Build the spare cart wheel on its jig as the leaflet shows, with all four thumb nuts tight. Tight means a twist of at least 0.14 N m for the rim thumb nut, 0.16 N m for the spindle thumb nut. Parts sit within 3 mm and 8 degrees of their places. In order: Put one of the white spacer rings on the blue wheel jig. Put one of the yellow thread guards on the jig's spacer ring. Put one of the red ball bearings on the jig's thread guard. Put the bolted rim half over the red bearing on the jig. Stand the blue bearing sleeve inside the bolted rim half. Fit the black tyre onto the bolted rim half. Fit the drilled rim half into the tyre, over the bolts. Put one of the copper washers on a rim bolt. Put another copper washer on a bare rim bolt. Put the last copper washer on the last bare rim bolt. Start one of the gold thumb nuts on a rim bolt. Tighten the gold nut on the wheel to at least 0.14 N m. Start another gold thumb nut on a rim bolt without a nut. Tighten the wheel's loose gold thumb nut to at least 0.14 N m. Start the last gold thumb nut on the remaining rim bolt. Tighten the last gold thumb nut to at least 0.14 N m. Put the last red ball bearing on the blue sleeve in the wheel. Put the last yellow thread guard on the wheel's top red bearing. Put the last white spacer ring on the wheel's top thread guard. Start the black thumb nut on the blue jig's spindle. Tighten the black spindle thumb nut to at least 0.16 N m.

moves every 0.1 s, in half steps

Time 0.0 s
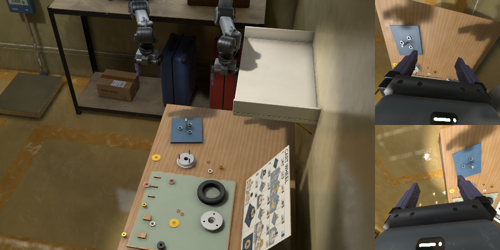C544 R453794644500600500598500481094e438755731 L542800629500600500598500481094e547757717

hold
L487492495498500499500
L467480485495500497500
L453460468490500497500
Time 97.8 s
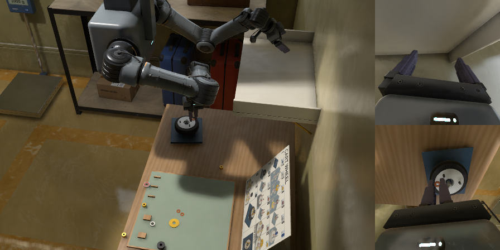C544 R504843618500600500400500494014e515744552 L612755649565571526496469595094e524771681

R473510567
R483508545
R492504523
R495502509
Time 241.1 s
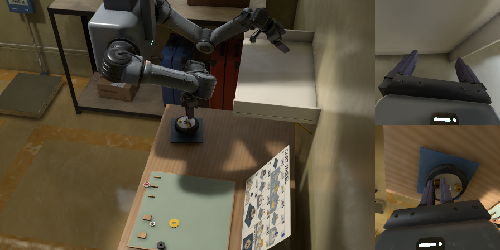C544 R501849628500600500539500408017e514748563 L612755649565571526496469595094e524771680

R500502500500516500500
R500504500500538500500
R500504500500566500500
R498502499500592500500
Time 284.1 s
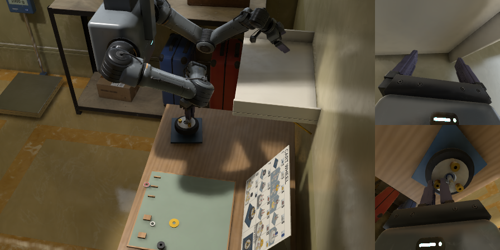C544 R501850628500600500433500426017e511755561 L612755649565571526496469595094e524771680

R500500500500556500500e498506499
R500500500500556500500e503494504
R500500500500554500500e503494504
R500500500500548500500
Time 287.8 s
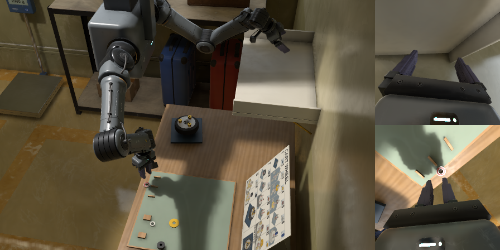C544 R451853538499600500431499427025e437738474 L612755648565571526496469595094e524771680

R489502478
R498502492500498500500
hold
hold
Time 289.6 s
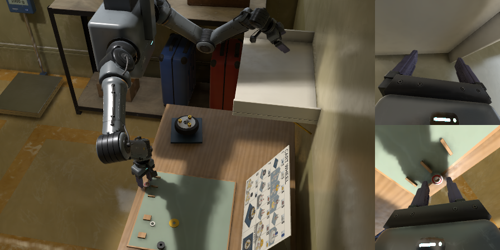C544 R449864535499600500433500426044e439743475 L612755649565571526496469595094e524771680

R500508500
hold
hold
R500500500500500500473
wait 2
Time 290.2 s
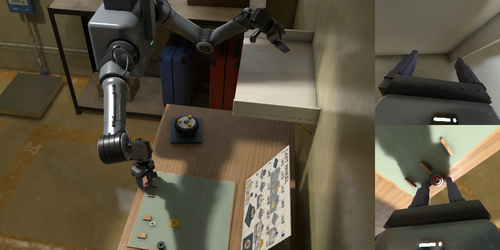C544 R449865535500600500433500426044e439744476 L612755649565571526496469595094e524771680

hold
hold
hold
R500496500
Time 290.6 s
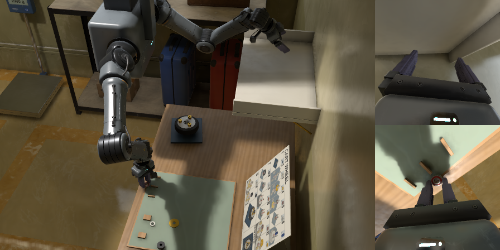C544 R449865535500600500433500426026e439744476 L612755649565571526496469595094e524771680

R500484500500502500500
R502470501500508500500
R505456507500520500500
R510450519500530500500
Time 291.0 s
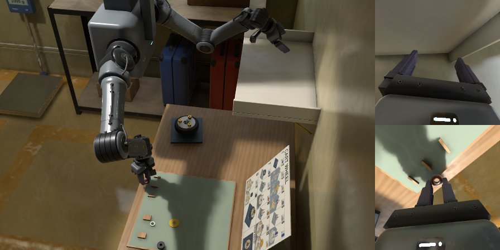C544 R449859535500600500428500431026e436740474 L612755649565571526496469595094e524771680

R519452533500534500500
R526458548500536500500
R536466565500536500500
R542472575500536500500e610558541
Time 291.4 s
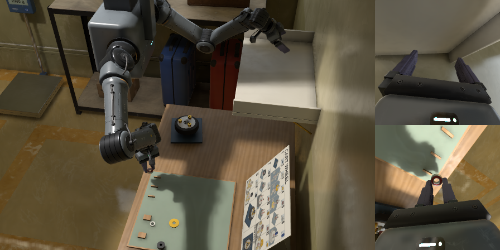C544 R455850545500600501412500453026e444744476 L612755648565571526496469595094e524771680

R548478585499534502500
R553482587499532502500
R553488592499530502500e642554603
R552492594497532501500e649528616
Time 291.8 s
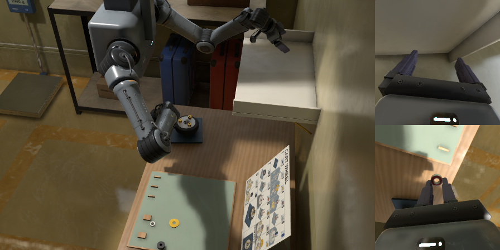C544 R466845564500600501403500476026e474757492 L612755649565571526496469595094e524771680

R553494596498534499500e647496624
R554494595500536500500e626474624
R553492592499536502500e605460622
R550492593500536500500e586452619
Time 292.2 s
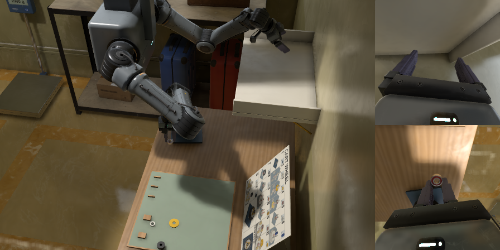C544 R479844585500600500400500502026e502753519 L612755649565571526496469595094e524771680

R551494595502538501500e562458608
R552494594502538501500e539476593
R551492591500536500500e531476591
R550492593500534500500e522480586
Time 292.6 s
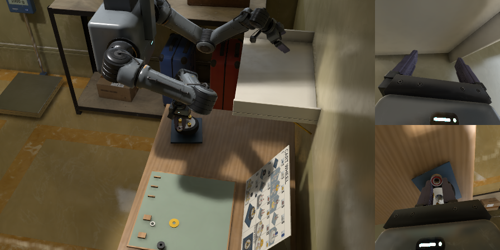C544 R491843605500600500405500530026e514746541 L612755648565571526496469595094e524771680

R550492588500534500500e511492576
R543494580500532500500e510482575
R531496557501522498500e508478557
R521496536501512498500e504486531
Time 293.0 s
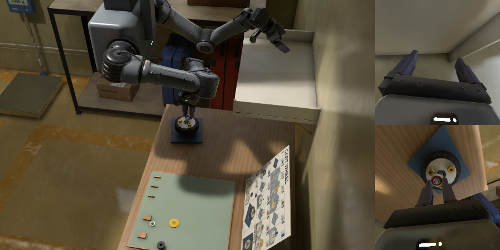C544 R500841622500600500414500551026e516742557 L612755649565571526496469595094e524771680

R510498515502506501500e499500511
R504500505
hold
hold
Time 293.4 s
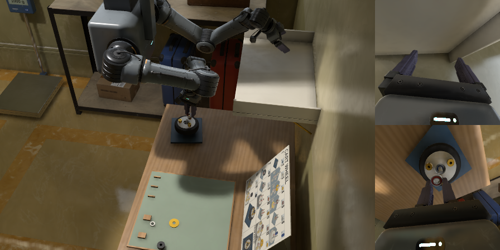C544 R502841624499600500415499553026e516742559 L612755649565571526496469595094e524771680

R488506498
R477512497498500499500
R479518498
R489520499
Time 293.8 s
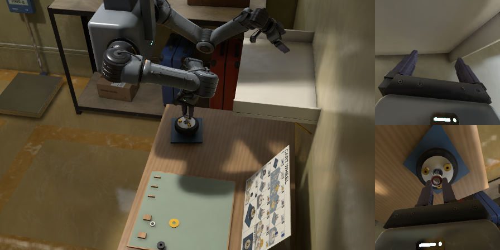C544 R498844624500600500415500553026e515744560 L612755649565571526496469595094e524771680

R496520498
R498518499
R500520500
R500522500
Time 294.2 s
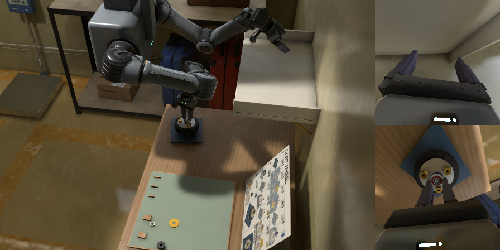C544 R498848624500600500415500553026e514747560 L612755649565571526496469595094e524771680

R500522500
R500518500
R500510500
hold
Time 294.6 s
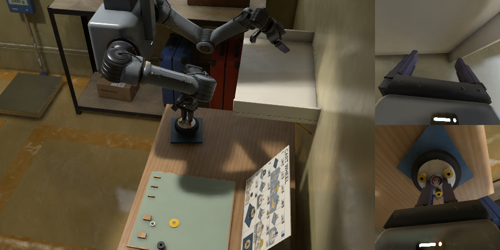C544 R498852624500600500415500553026e514749560 L612755649565571526496469595094e524771680

hold
R500500500500500500514
hold
hold
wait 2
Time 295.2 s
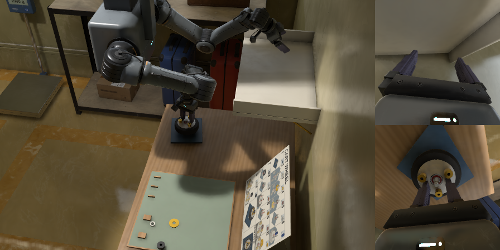C544 R498852624500600500415500553040e514749560 L612755649565571526496469595094e524771680

hold
R500496500
R500480500
R499464497
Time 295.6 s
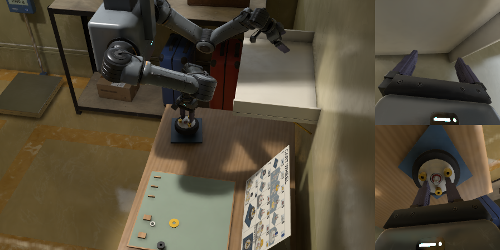C544 R498849624500600500415500553040e514748560 L612755649565571526496469595094e524771680

R499456488500490500500e513466489
R497458476500480500500
R495470445500474500500
R491484416500472500500
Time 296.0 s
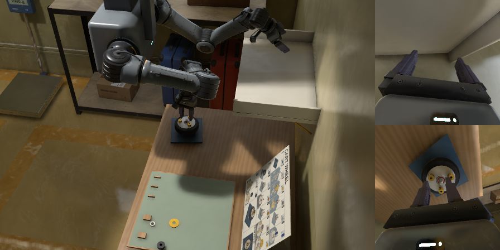C544 R497841615500600500408500539040e516741554 L612755649565571526496469595094e524771680

R490498400500474500500
R490508400500474500500e492480409
R488510399500474500500e486478411
R488510399499474502500e479480407
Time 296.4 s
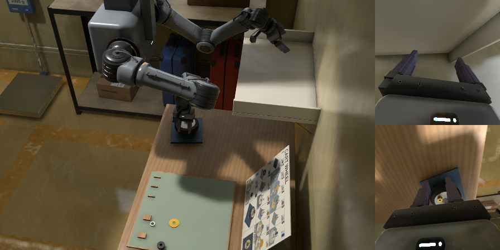C544 R494842595501600500402500522040e514737534 L612755649565571526496469595094e524771680

R489512397499472502500
R488512399500472500500e452500390
R488512399500472500500e431516379
R488512399500472500500e410520375
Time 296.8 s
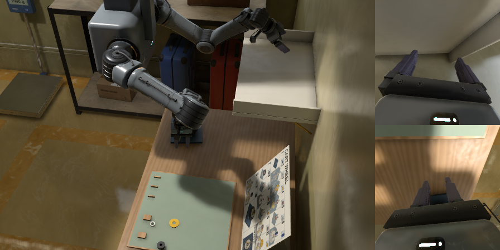C544 R491845570500600500400500498040e503737510 L612755649565571526496469595094e524771680

R491512398500472500500e400512385
R489512397500472500500e392504397
R488512399500470500500e393494411
R488512399498470499500e392492426
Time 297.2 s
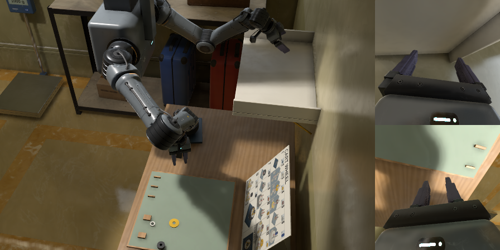C544 R489847550500600500402500479040e480737487 L612755649565571526496469595094e524771680

R489512397498472499500e393486438
R489510397500472500500
R488510399500472500500e401482461
R490512400500472500500
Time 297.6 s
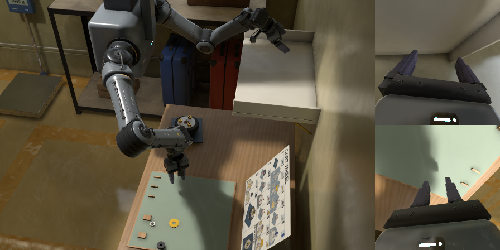C544 R485850524500600500410500457040e456734476 L612755648565571526496469595094e524771680

R488512399500470500500
R491510398501470498500
R488510399500472500500
R488510400500472500500
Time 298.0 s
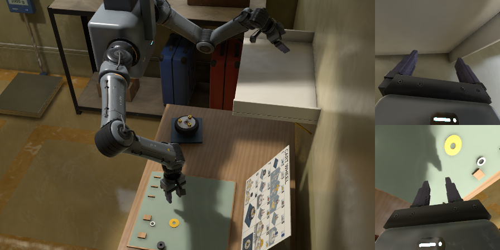C544 R482853502500600500422500438040e441729472 L612755649565571526496469595094e524771680

R493510408500474500500
R492510417498476499500
R495506441498482499500
R495504463500490500500
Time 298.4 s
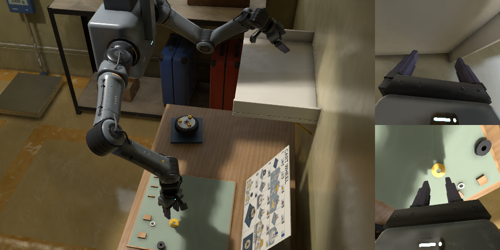C544 R481854486500600500432500426040e434728472 L612755649565571526496469595094e524771680

R498502483
hold
hold
R500500500500500500518
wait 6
